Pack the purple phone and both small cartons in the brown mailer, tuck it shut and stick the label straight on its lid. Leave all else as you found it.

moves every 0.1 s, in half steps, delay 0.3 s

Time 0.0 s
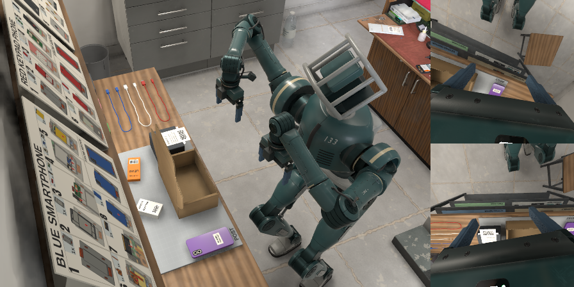C547 R517787557500600500557500418110e535742629 L552787485500600500557501418110e594765432

hold
L508504492e513496490
L518510477500498500495e532490477
L538520451500494500500e568484458
L560532426500492500495e610478441
L576538409500492500500e639478440
L582540405500490500497e641502446
L581544402500490500500e632534452
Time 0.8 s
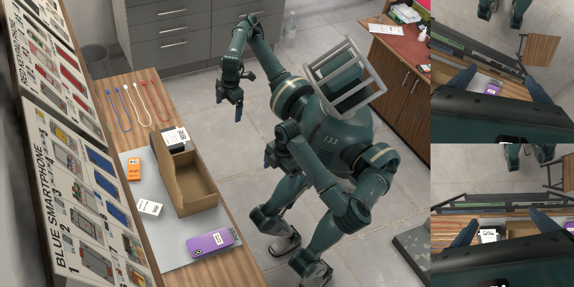C547 R516787557500600500557500418110e535742629 L560791476500600500560500420101e608762424

L580544400501490498500e627552463
L581544398501490498500e627558479
L583544399498490499500e628558492
L582542400498490499500e624554506
L578540405498490499503e615548517
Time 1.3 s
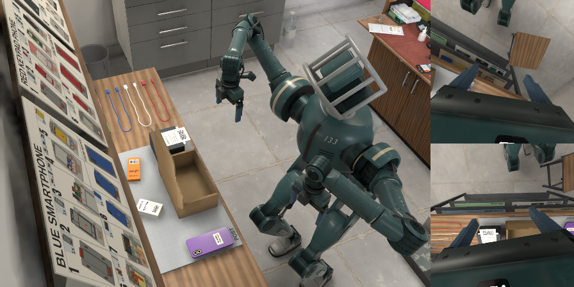C547 R517787557500600500557500418110e535743629 L582803450499600501567501426098e644771413

L565534421498492499500
L543522445499494497495
L522512470
L507504488
hold
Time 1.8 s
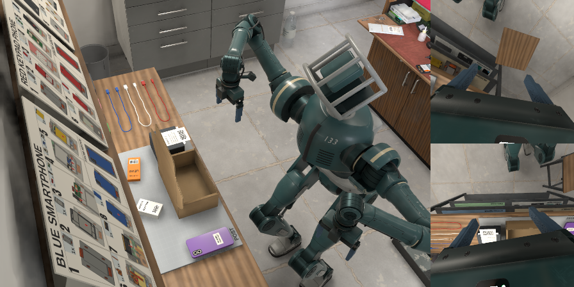C547 R517787557500600500557500418110e535742629 L600812428499600501572501431100e671782416

L500500500
hold
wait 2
B503499496
B511495484
B523490468
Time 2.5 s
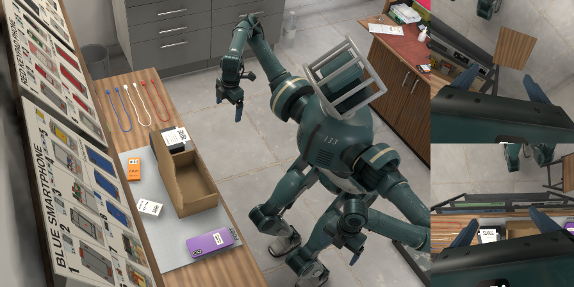C547 R517787557500600500557500418110e535742629 L601813426500600500573500431096e672783417

L496500500500500500500 B534486454
B542482442
B547479434
B550476429
B551476428
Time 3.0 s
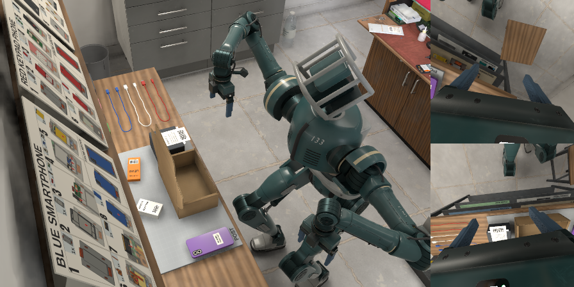C547 R505787567500600500546500411110e533742636 L572813427500600500563501422096e641783409

B548477431
B544480437
B536484449
B527488461
B516493476
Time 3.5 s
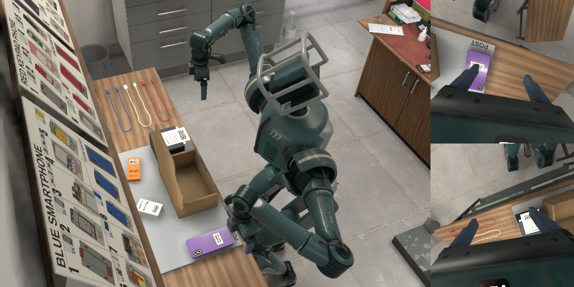C547 R486787592500600500522500402110e531742652 L516813440500600500541500409096e578783404

hold
hold
hold
hold
hold
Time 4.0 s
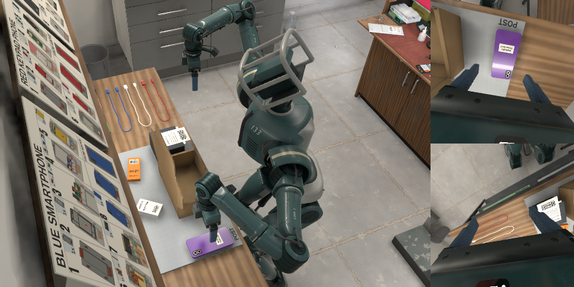C547 R483787601500600500514500401110e531742657 L500813446500600500534500406096e559783406

hold
hold
R499500502
R499500506498504499500
R497500512497510501500
R497500518495516502500
